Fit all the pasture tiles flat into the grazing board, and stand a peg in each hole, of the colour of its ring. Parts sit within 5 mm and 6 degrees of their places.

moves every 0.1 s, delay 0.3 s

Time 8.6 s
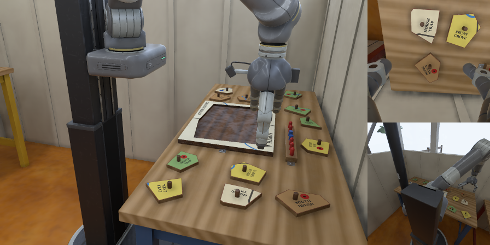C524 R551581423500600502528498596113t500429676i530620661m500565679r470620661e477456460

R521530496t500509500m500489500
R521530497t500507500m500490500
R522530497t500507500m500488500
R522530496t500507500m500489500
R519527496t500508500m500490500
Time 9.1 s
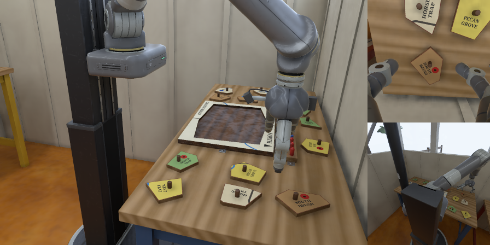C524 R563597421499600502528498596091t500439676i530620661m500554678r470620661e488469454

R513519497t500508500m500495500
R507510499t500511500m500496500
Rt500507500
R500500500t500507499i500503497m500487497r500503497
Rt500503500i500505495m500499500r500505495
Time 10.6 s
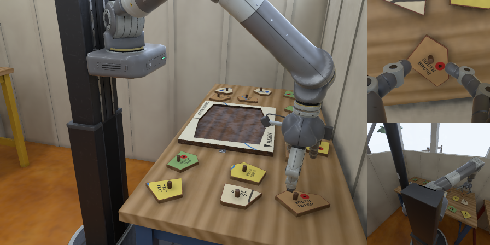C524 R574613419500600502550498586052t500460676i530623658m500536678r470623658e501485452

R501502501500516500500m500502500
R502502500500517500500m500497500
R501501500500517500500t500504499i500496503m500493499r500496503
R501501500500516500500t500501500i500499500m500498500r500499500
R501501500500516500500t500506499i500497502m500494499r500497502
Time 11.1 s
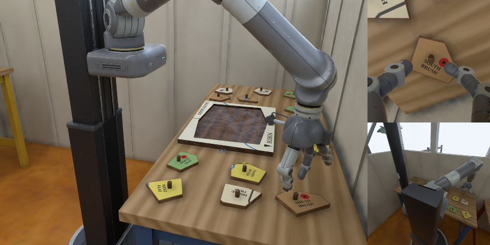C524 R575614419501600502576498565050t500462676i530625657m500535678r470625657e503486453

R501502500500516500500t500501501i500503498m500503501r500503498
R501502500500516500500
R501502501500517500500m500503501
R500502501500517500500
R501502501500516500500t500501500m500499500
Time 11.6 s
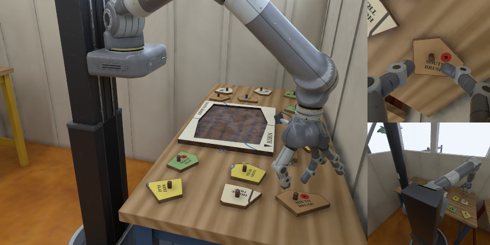C524 R577615418501600502593498537042t500466675i530624658m500531677r470624658e505486455

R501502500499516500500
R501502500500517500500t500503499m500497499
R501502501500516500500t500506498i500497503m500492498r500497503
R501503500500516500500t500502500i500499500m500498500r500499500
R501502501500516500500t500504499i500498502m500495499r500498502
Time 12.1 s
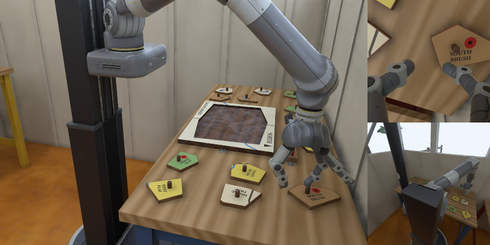C524 R577616418501600501600499505044t500465676i530625657m500532678r470625657e507486457

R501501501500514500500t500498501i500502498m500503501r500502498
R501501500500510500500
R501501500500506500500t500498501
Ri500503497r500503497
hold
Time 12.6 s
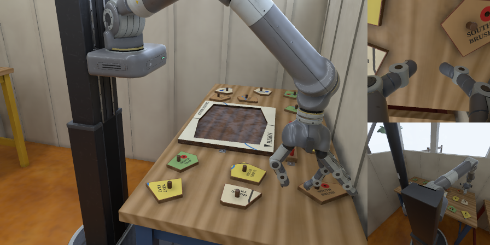C524 R578617418501600501597499476036t500469675i530624658m500528677r470624658e510486459

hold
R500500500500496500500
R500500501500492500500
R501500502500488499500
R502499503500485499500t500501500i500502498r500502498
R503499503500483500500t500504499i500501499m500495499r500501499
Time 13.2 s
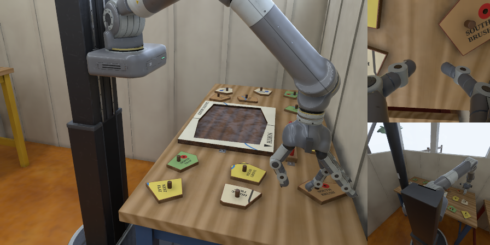C524 R578617418501600501597499475040t500467676i530622659m500530678r470622659e510487459

R504500504500483500500t500501500i500502498m500501500r500502498
R504501505500484500500i500504496m500500501r500504496
R504500505500484500500i500503497m500501500r500503497
R504500505500484500500t500501500i500504496m500499500r500504496e498503497
R505500505500484500500i500505496m500499500e498503497
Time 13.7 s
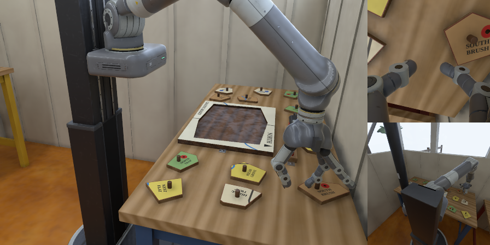C524 R580617420502600501600498503036t500469676i530621660m500528677r470621660e509487458

R505500504500484500500e500503499
R506500504500484500500i500503497r500503497e501503500
R508500505499484500500t500504499i500499501m500495499r500502498e502504500
R510499506500484500500t500501500i500499500m500499500r500505496e503504501
R510500507500484500500e504505501
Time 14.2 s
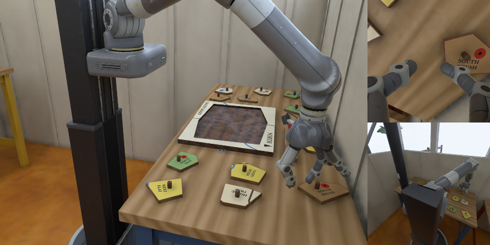C524 R582617423502600502594498534036t500469676i530624657m500529678r470621660e509488457

R511501507500484500500m500500501r500504496
R511501507500484500500m500501500
R512501507500484500500i500501500m500499500
R513502506500484500500i500500501
R513503506500484500500i500500501
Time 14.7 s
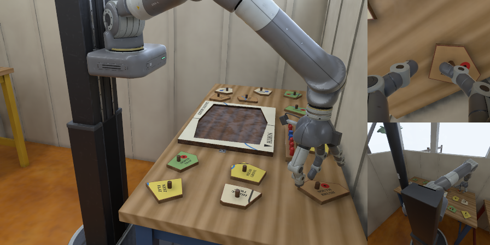C524 R587618427501600502578498562033t500471676i530624657m500527678r470625657e511491457

R514505505500484499500
R514505503499485499500
R510505503499489500500t500501500
R508503503500493500500
R504501501500496500500i500501499
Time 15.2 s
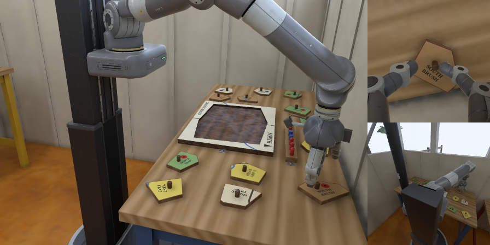C524 R593619430501600502555498584033t500470676i530625657m500527678r470625657e514497459

hold
hold
hold
R500501500t500501500m500498500
R501504499t500507498i500499501m500488497r500496504
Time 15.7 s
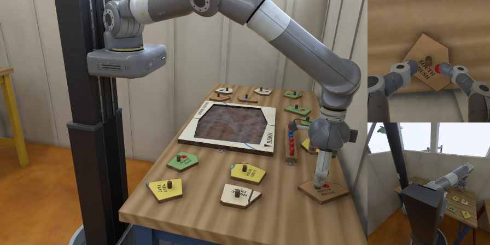C524 R597620431500600502543498590032t500471676i530623658m500527678r470625657e517500460

R501505499500501500500t500502499i500501499m500497499r500500501
R500505500t500509498i500499501m500488496r500496504
R500505500t500498501i500502498m500502501r500501499
R500506500t500503500i500500499m500494499r500499500
R500506500t500497502i500503497m500507503r500503497
R500504500i500504496m500505502r500504496
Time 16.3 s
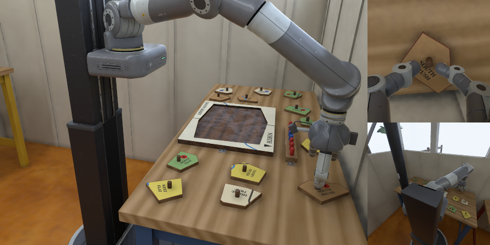C524 R597622431500600502544498590021t500475674i530622659m500520676r470623658e517502460

R500502501t500498501i500503497r500505496
R500502500i500503497r500505496
R500502500
Ri500503497r500501499
R500500500r500501499
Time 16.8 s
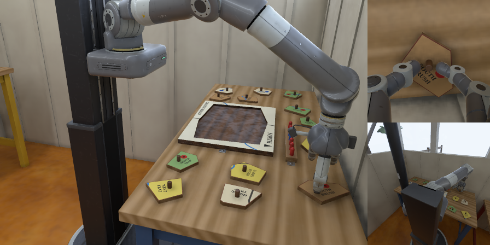C524 R597625431500600502544498590024t500475676i530621660m500522678r470622660e518503460

Ri500503497
Ri500506494
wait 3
R499500501
R499499502501499500500t500504500m500496500
Rt500505500m500495500
Rt500505500m500495500
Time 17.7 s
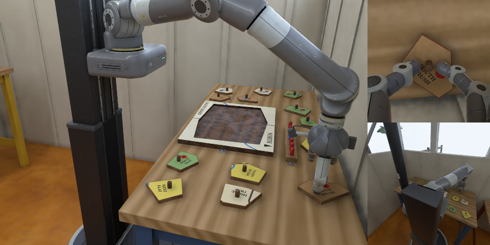C524 R597625431500600502544498590024t500475676i530619662m500523678r470623658e518504460

Rt500505500m500495500
Rt500505500m500495500
Rt500505500m500495500
Rt500505500m500495500
Rt500502499m500496498r500501499
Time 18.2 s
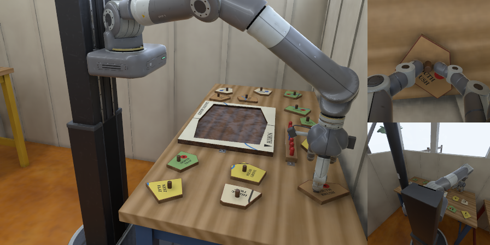C524 R597625431500600502544498590014t500480676i530619662m500518678r470623658e517503459

Rt500506497i500503498m500489495r500498502
Rt500510495i500499501m500483492r500494505
Rt500511495i500494504m500483492r500491507
Rt500511496i500491507m500483493r500491507
Rt500511496i500492506r500492506
Ri500492505r500492505
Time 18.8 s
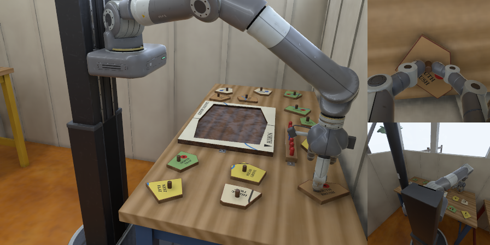C524 R597625431500600502544498590007t500483676i530620661m500514678r470621660e517503459

Ri500495503r500492505
Ri500496503r500494504
R500498500499500500500i500494503r500493504
R500496500i500495503
R500493501i500501499r500497501
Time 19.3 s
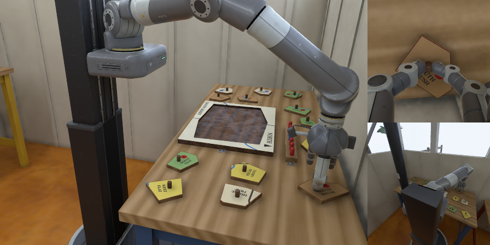C524 R597625431500600502544498590007t500483675i530607670m500514678r470607670e517503459

R500491501i500507496r500497501
R500489500r500497501
R499487500r500495502
R499486500
R500487500
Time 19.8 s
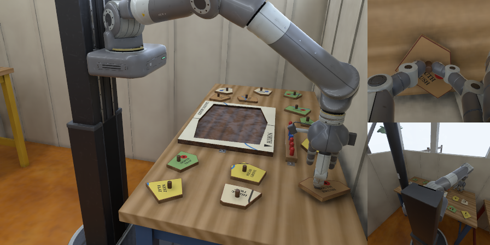C524 R597622432500600501544499590007t500483675i530602674m500514678r470600674e517501460

R500492500
hold
R500500500
hold
R499499501500501500500
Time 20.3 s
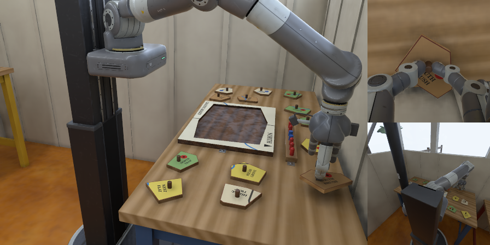C524 R597616432500600501543499590007t500483675i530608670m500514678r470596676e516497460

R495492507500504500500
R490484514500508500500
R483476523500512500500
R479473530500515500500
R478478533500517501500
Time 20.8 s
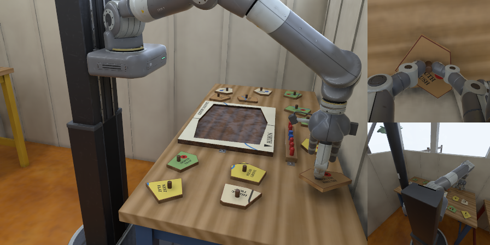C524 R596615433500600502546498589007t500483675i530608670m500514678r470596676e515494461

R478485535500518501500
R478490536501518501500
R477491536501517501500
R476493536500517500500
R476494537500518500500
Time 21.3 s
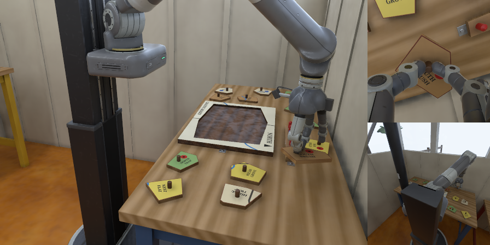C524 R585603449501600501570499571007t500483675i530608670m500514678r470596676e509473467

R476495537501518501500
R476495537501517501500
R477496536501517500500
R478497537500517500500
R477497538500518501500e495484522
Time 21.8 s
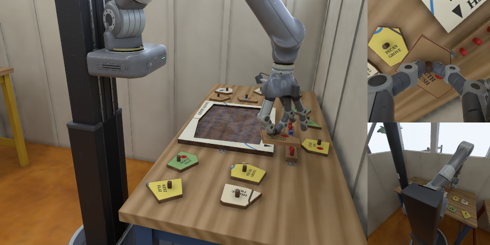C524 R573600469501600500590499543007t500483675i530608670m500514678r470596676e504457479

R477497538501518501500
R477499537501517501500
R478501536500516501500
R484500528500513500500
R491499519501508500500
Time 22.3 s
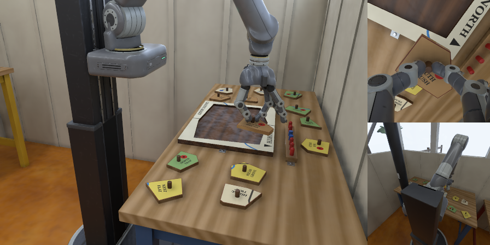C524 R560598489502600500599498510007t500483675i530608670m500514678r470596676e501447492

R495500508501504501500
hold
R500500500500500500500
hold
hold
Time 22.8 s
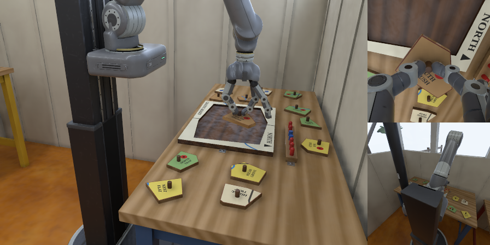C524 R553598502501600500599499489007t500483675i530608670m500514678r470596676e500443501

R497500503500504500500
R493502506500509500500
R489503510500512500500
R487504513499515499500
R486507514499517499500
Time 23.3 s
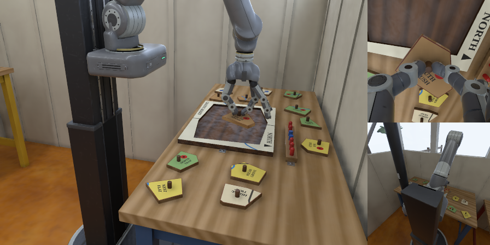C524 R552598502501600500599499486007t500483675i530608670m500514678r470596676e499443501

R485509515500517500500
R485511514500517500500
R484512514499517500500
R484513516499516500500
R484513516500516500500
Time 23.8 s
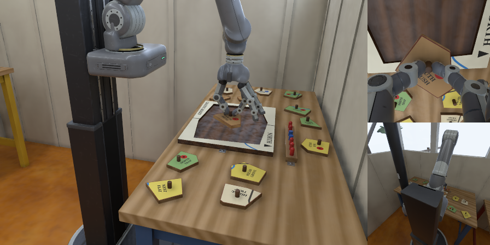C524 R545602509502600499591498458007t500483675i530608670m500514678r470596676e501442508

R483513516500517500500
R484514516499517500500
R483516516499516500500
R483518515499515500500
R487515510500512499500
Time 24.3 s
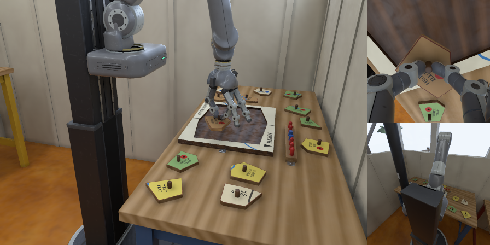C524 R536609517501600498572497431007t500483675i530608670m500514678r470596676e506444518

R491511507500508499500
R496505503500504500500
R499501501
hold
hold
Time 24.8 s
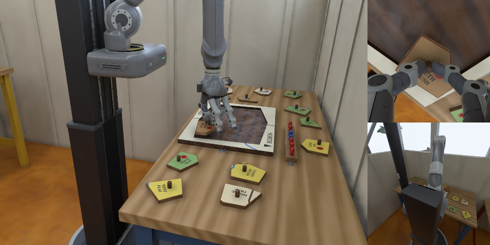C524 R528618523502600496552496415007t500483675i530608670m500514678r470596676e512449528

R500501500
R501503500
R501505499500501500500
R501505499
R500505499
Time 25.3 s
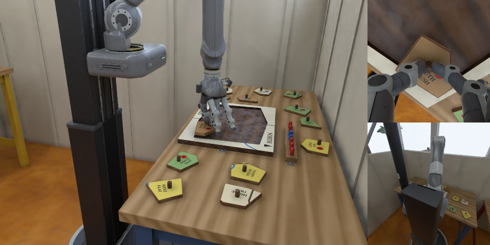C524 R528618523501600496552496414007t500483675i530608670m500514678r470596676e513450528

R499504500
R499503500
R499503500
R499503499
R499503499
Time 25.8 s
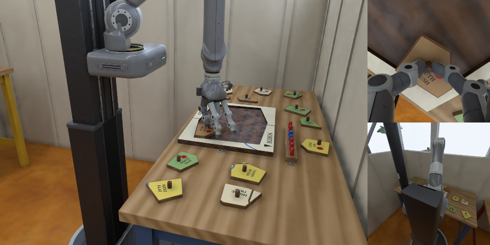C524 R528621523501600496551496414007t500483675i530608670m500514678r470596676e516452528

R499503499
hold
R500501500
R500501500
R500501500
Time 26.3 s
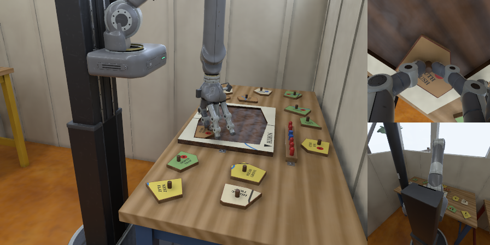C524 R528623523501600496551496414007t500483675i530608670m500514678r470596676e517454528

R500501500
R500502500
R500500500
hold
hold
hold
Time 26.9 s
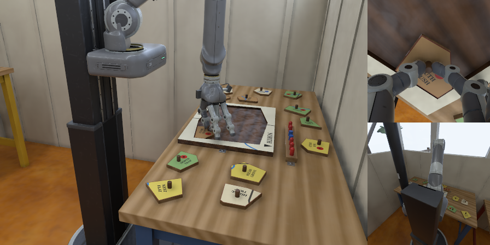C524 R528623523501600497551496414007t500484675i530608670m500514678r470596676e518454528

hold
hold
R499500499
hold
R499499499
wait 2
R500500500
hold
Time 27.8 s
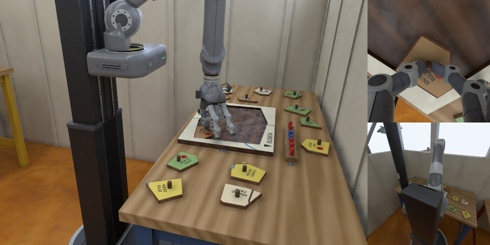C524 R527623522501600496551496414007t500484675i530608670m500514678r470596676e518454528

hold
Rt500508497m500487495r500499501
Rt500503499m500495498r500499500
Rt500499500m500501500r500500499
Rt500498500m500502500r500501500
Rt500497500m500503500r500501500
Rt500496500m500504500
Rt500492500i500508494m500508500r500513493
Ri500512491r500519489
Rt500495500i500512491r500522486
Rt500498500i500509493r500516489
Ri500506495r500510492
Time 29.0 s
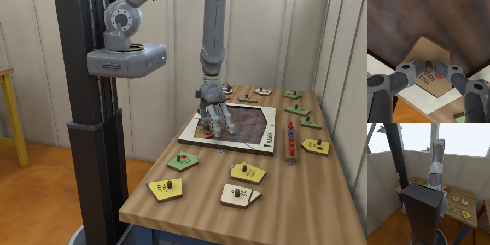C524 R528623522501600496551496414018t500478676i530609670m500520678r470598675e518454528

Ri500504496r500506495
hold
Ri500502498r500502498
hold
R500498500i500503497
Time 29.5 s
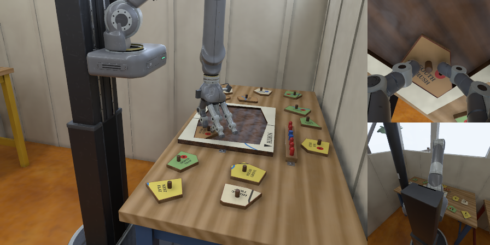C524 R528623522501600496551496414027t500474676i530623659m500524678r470622659e518454528

R500490499i500505496
R500480496
R501474484i500504496
R503474471i500501499
R505482461
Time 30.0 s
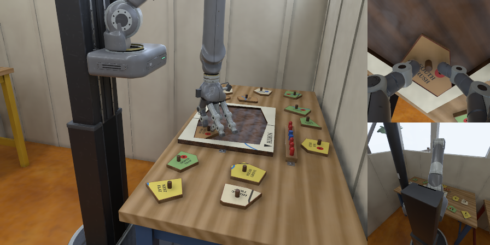C524 R528621522501600496551496414027t500474676i530621660m500524678r470624657e516452527

R506491456500501500500t500499500m500501500
R506497454500502500500
R505499454500502500500t500497500m500502500
R504499454500502500500
R504499454500502500500t500497500m500503500
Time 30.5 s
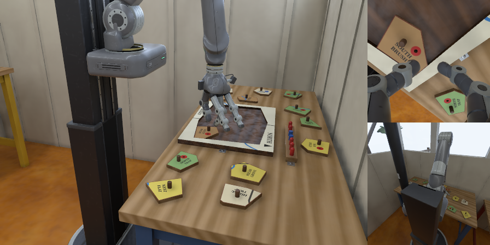C524 R529610506501600497550496414027t500474676i530625657m500525678r470624657e505444514

R505501454500502500500
R506502454500502500500t500497500m500503500
R506501455
R505500455500502500500t500497500m500503500
R504500455
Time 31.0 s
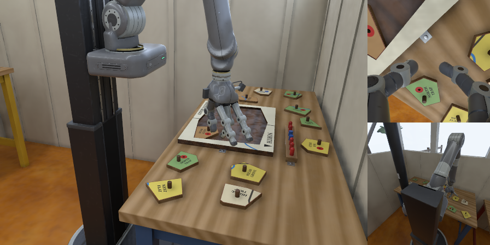C524 R532610480501600497547497412033t500471676i530625657m500528678r470624657e501446495

R504500454500502500500t500497500m500503500
R505500453
R506499453500502500500t500497500m500503500e492512475
R506499454
R505500455499501499500t500498500
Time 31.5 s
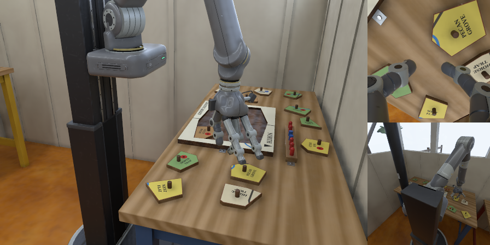C524 R535610454501600498544498410040t500467676i530625657m500531678r470624657e497451480

R505505457499501499500t500498500
R506509460500502500500
R505510469
R503509479
R501504490
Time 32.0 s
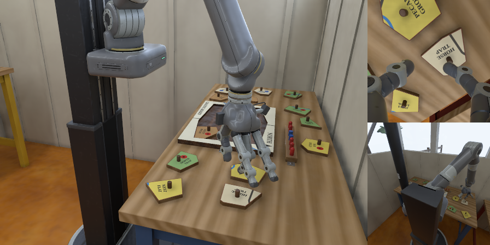C524 R538611429501600498542498409046t500464676i530625657m500534678r470624657e494459467

hold
hold
R500500500
R500501500
R500504499
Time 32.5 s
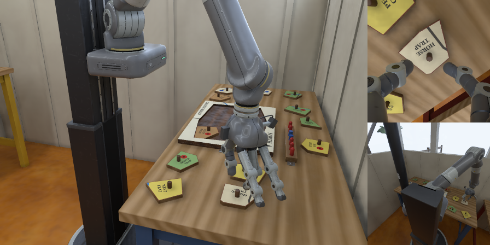C524 R540615419501600499541499409047t500463676i530625657m500534678r470624657e495465461

R499508499500500499500t500501500m500499500
R499511499t500504499i500498501m500494498r500499501
R499513499t500504500i500499500m500496500r500501500
R500512498t500505500i500501499m500495500
R501510499t500502500i500501499m500499500
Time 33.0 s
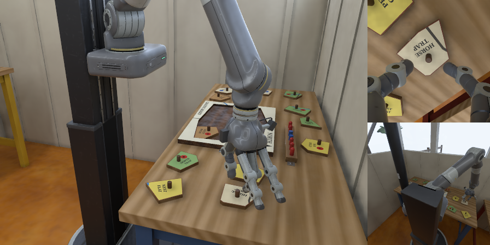C524 R539617418502600499541498409047t500463676i530625657m500534678r470624657e495466461

R500508500t500506499i500498502m500492498r500497502
R500506500t500505500i500500501m500495500r500500499
R500505500
R500505500t500504500m500499501
R500504500i500499501m500496499r500504496
